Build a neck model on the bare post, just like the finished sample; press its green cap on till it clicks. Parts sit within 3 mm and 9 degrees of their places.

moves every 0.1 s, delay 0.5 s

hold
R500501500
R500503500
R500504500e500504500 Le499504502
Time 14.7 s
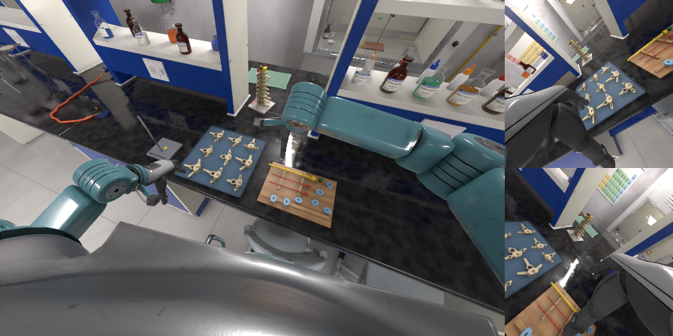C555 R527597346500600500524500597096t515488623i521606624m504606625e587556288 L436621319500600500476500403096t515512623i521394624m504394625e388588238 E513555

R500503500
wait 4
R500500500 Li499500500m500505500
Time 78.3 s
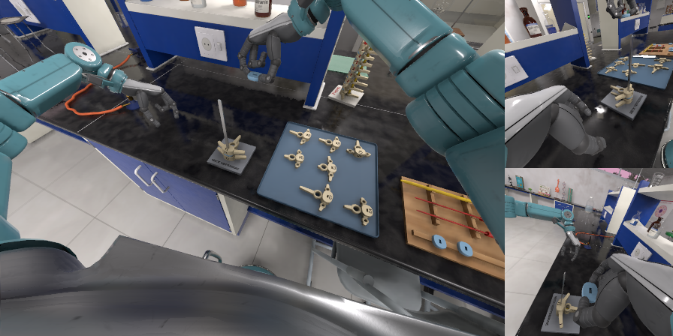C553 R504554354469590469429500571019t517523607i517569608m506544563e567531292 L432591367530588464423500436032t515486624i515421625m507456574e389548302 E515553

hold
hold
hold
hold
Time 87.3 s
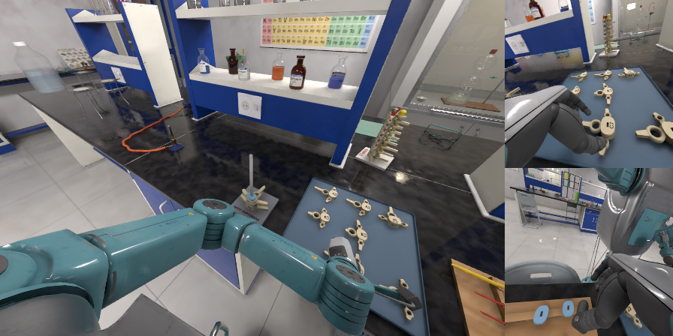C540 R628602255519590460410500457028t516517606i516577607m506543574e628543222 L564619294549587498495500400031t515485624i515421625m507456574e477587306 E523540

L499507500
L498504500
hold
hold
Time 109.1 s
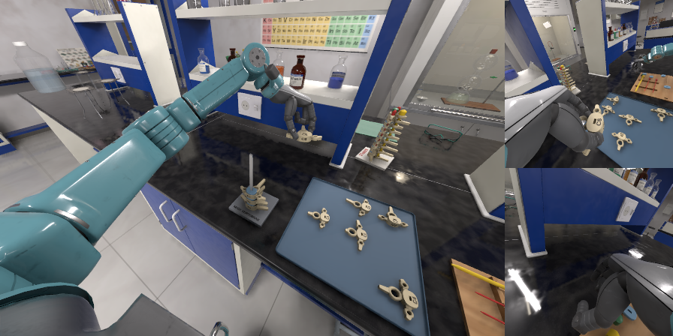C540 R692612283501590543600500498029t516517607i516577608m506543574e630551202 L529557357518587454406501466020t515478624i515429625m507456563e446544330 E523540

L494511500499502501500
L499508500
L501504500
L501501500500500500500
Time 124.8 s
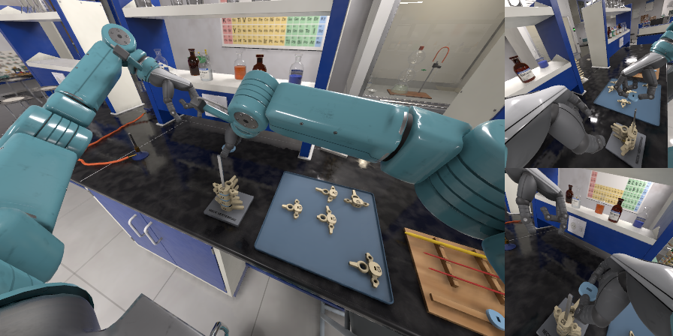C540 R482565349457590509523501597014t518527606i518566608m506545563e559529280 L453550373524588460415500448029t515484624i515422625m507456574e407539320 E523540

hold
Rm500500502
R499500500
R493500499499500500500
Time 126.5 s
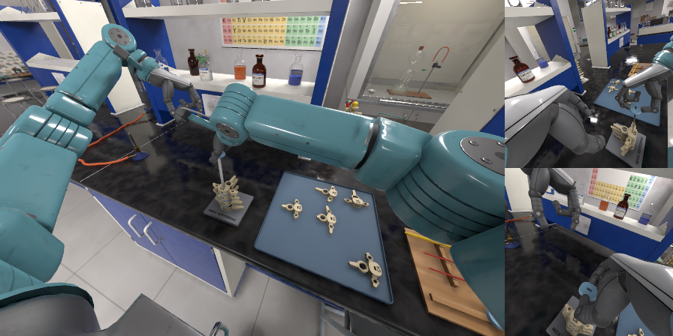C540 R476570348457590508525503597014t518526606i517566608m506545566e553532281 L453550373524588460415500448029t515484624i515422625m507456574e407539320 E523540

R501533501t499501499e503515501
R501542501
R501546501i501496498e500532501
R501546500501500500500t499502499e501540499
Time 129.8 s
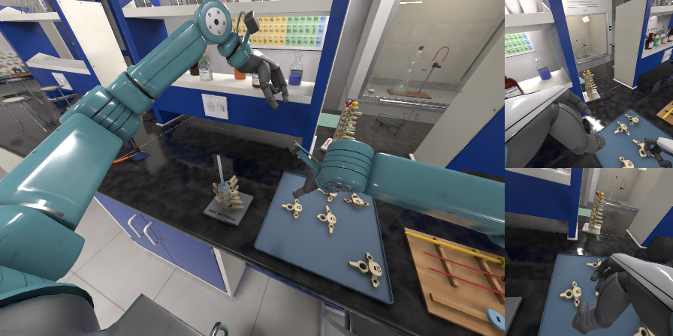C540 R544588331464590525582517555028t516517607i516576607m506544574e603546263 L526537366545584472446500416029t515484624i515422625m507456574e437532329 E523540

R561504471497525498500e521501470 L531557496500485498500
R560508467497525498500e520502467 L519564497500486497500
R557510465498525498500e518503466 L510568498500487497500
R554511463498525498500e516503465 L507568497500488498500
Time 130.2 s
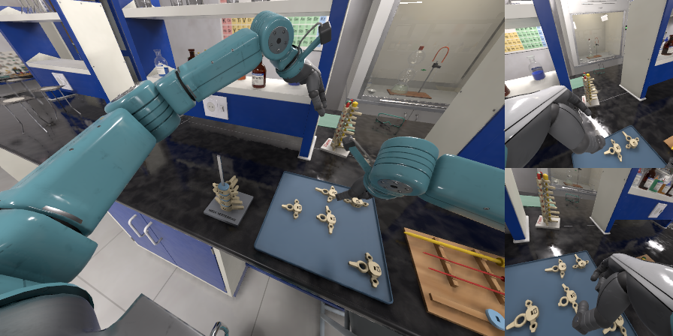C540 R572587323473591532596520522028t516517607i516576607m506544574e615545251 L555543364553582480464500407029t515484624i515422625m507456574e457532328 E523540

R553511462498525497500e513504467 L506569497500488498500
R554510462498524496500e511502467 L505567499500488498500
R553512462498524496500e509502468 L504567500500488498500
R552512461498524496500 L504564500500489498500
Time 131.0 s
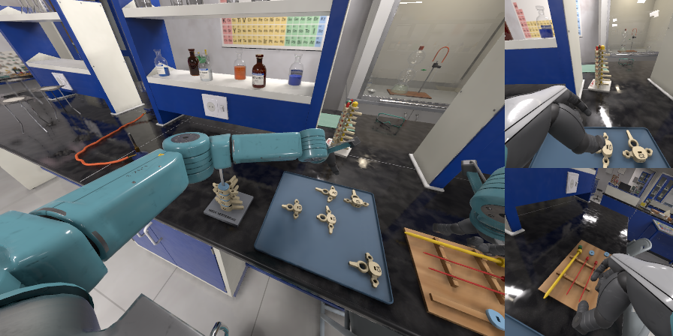C540 R622594293505593535586514451028t516517607i516576607m506544574e628547222 L569597362562579502502501400029t515484624i515422625m507456574e469559324 E523540

R553509463498523493500e501499487
R549510465499521494500e501498492
R539508473499517495500
R527507481499512496500
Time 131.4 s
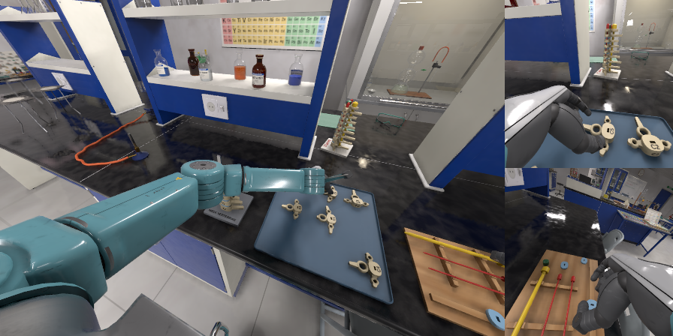C540 R646599277523593529564508423028t516517607i516576607m506544574e630549211 L571617362563577508512500401029t515484624i515422625m507456574e473570318 E523540

R515504490500507497500 L500500500
R508502495500504498500
hold
R501500499
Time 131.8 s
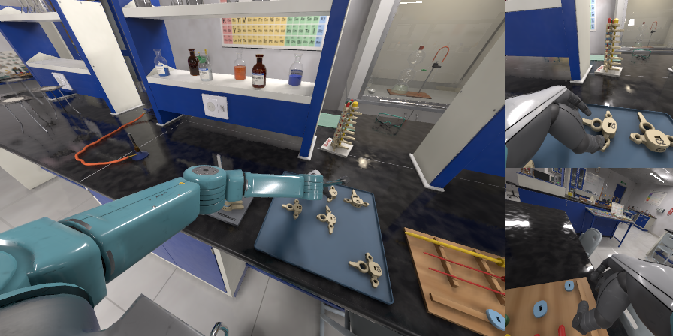C540 R668603260538591517536502407028t516517607i516576607m506544574e630548207 L571619362563577508512501401029t515484624i515422625m507456574e473570318 E523540

hold
R500500500
hold
hold
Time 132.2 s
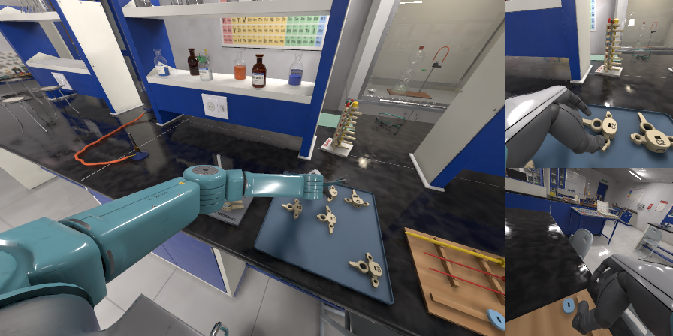C540 R675605256543590512526501404028t516517607i516576607m506544574e630549207 L571619362563577508512501401029t515484624i515422625m507456574e473570318 E523540

hold
R499500501
hold
hold
hold
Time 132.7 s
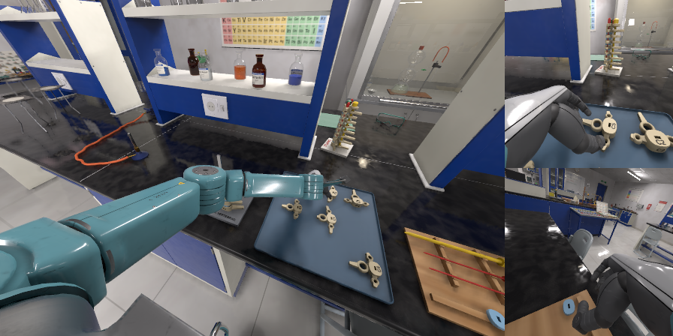C540 R675605256543590512526500404028t516517607i516576607m506544574e630549207 L571619362563577508512501401029t515484624i515422625m507456574e473570318 E523540

L506502501
L511504502
L517507502
L520509503
L515510502
L508510501
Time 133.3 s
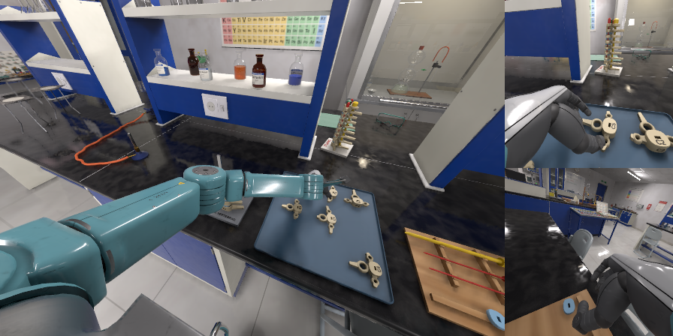C540 R675605256543590512526500404028t516517607i516576607m506544574e630549207 L571619362563577508512501401029t515484624i515422625m507456574e474570317 E523540

R500500500 L503509500
L500508500
L500505500
hold
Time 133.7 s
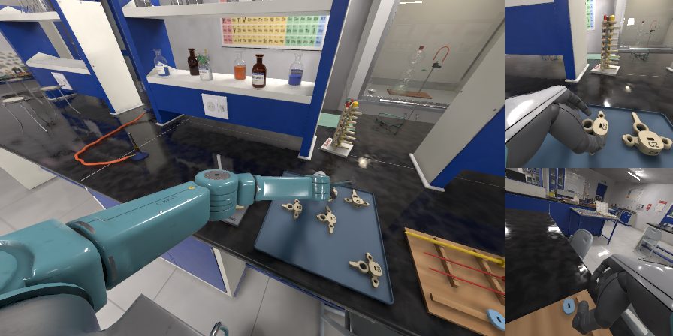C540 R675605256543590512526500404028t516517607i516576607m506544574e630549207 L578622363563577508512500401029t515484624i515422625m507456574e484571312 E523540

hold
hold
R500510500 Lt500495500i500505500
R500521500 L500501500
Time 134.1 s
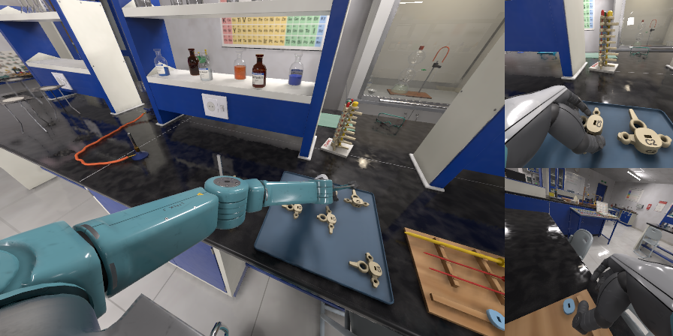C540 R675605256543590512526500404028t516517607i516576607m506544574e630549207 L579626363563577508512500401029t515484624i515422625m507456574e486572310 E523540

R500529500 Li500505500
R500531500 Lt500497500i500505500
R499524500 Lt500497500i500505500
R499514500 Lt500501500i500501500
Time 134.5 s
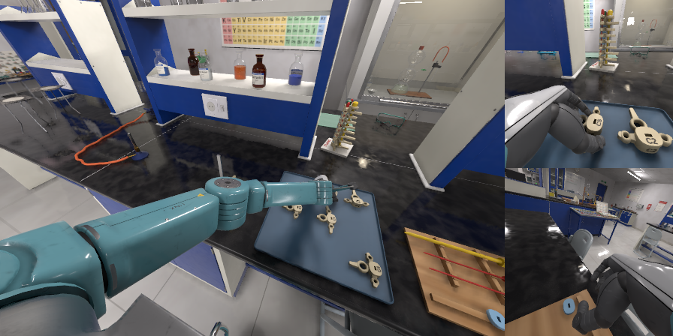C540 R675606256543590512526500404028t516517607i516576607m506544574e630549208 L580626363563577508512501401028t515483624i515423625m507456574e486572310 E523540

R499506501 Lt500497500i501504499m500500499
L500498500t500492499i501508498m500500497
L500490500t500489498i501510498e497493505
L500479500m500500497e494488510
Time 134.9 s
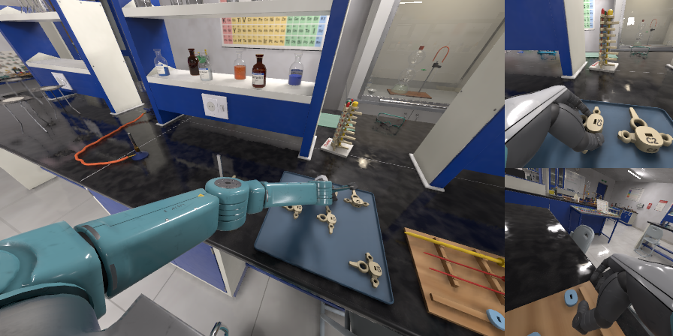C540 R675618256543590512526500404028t516517607i516576607m506544574e629554210 L580626363563577508512501401022t516479624i515429626m507456574e486572309 E523540

L499470500500502500500t501489498i501510498m500500497e488486514
L496463500500506500500m500500497e481484518
L490451501500511500500m500500497e471477524
L486441502499515500500m500500497e464470526
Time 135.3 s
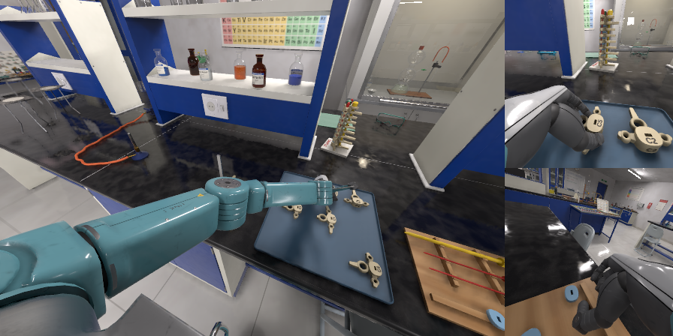C540 R674620256543590512526500404028t516517607i516576607m506544574e629554210 L580625363563577508512501401020t515478624i515430625m507456572e486571310 E523540

L483435502499518500500e464466524
L482433501499520500500m500500497e466465520
L480433500500521500500e468465515
L476435500500521499500m500500497e469468511
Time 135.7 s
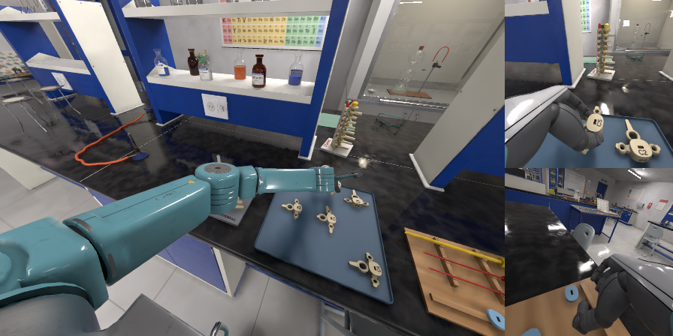C540 R674620256543590512526501404028t516517607i516576607m506544574e629554211 L578609363563577503504501400020t515478624i515430625m507456568e478564318 E523540

L467439500499523499500
L457448499499524500500
L447461498500524500500
L440474496500524500500
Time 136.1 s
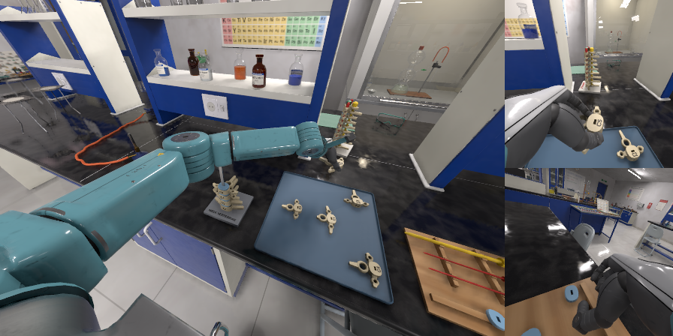C540 R674620256543590512526500404028t516517607i516576607m506544574e629554210 L570581363562577486477500403020t515478624i515430625m507456565e463549327 E523540

L434487494499523500500
L432496493499521500500
L430501493499520500500
L430503493499520500500e462507491
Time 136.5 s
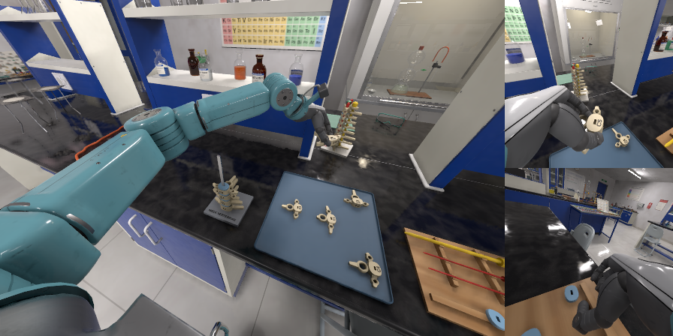C540 R674620256543590512526501404028t516517607i516576607m506544574e629554210 L552560362554577466446500416020t515478624i515430625m507456563e448542330 E523540

L432505494499520500500e468504491
L434505494499520500500e474504491
L434506495499520500500e479502492
L436505496499519501500
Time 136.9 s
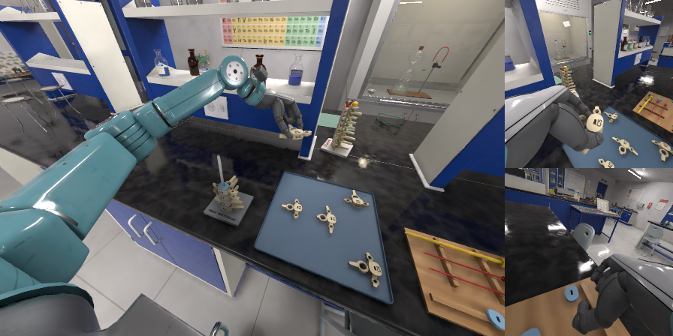C540 R674620256543590512526501404028t516517607i516576607m506544574e629554210 L523556358541577452423501436020t515478624i515430625m507456563e429545328 E523540

L446505497499516501500
L460506498499512500500
L478510499499507500500
L492512500
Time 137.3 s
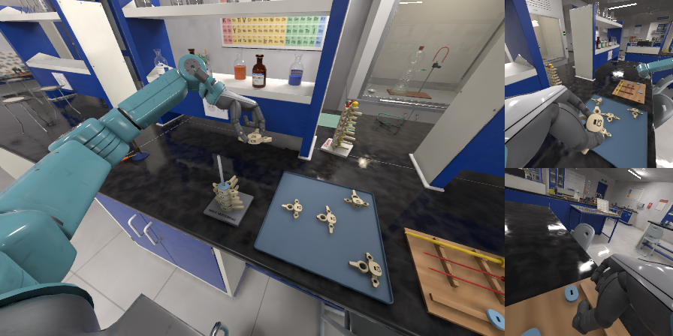C540 R674620256543590512526501404028t516517607i516576607m506544574e629554210 L494558355526577442408501460020t515478624i515430625m507456563e416547324 E523540

L499508500
L500503501
L500501501500500501500
hold
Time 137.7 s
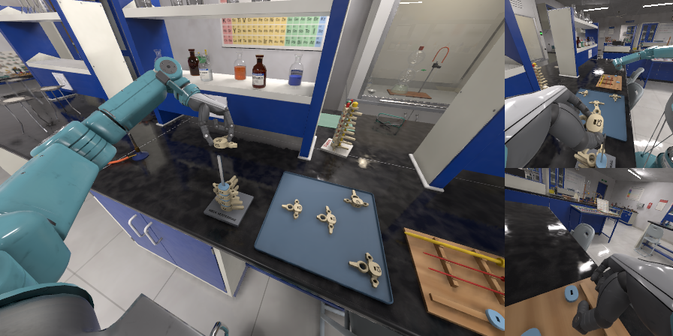C540 R674620256543590512526501404028t516517607i516576607m506544574e629555211 L476561354516577438403501477020t515478624i515430625m507456563e412548322 E523540

hold
L501500493502499501500
L502499487505499501500
L502499486505499501500
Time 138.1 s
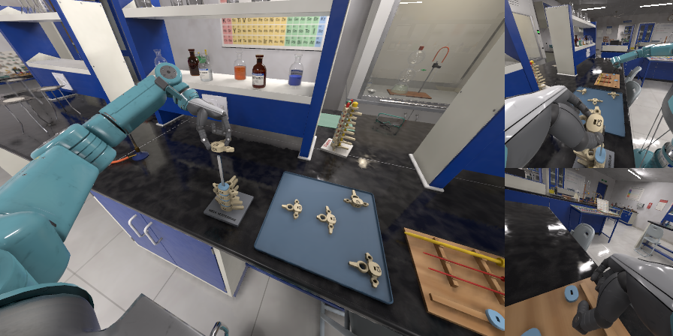C540 R674620256543590512526500404028t516517607i516576607m506544574e629555211 L476563354515577437403500477020t515478624i515430625m507456563e412549322 E523540

L502500490504499501500
L501502495t502490498m500499500
L500504499
L500506500
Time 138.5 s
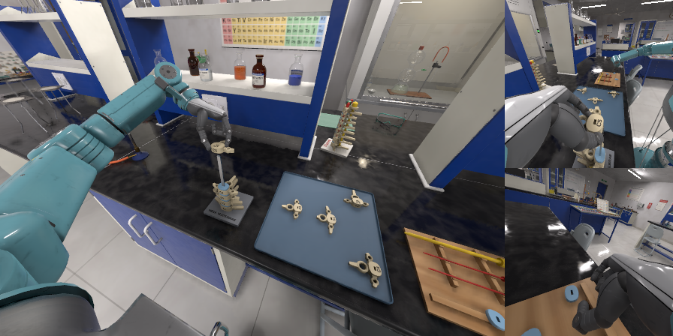C540 R674620256543590512526500404028t516517607i516576607m506544574e629554211 L476563352514579440403500477020t515478624i515430625m507456563e409549321 E523540

L500507500
hold
hold
hold
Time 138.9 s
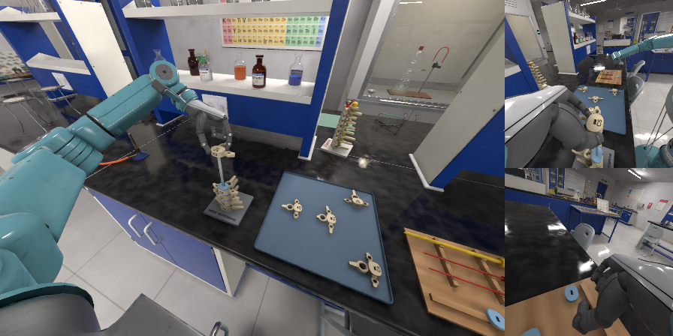C540 R674620256543590512526501404028t516517607i516576607m506544574e629555211 L477564349514581443403500476020t516478624i515430625m507455563e406549319 E523540

R504504500 L500513500
R508508501 L499528500
R513514503 L500544500500500499500e494512495
R515517504 L501552499
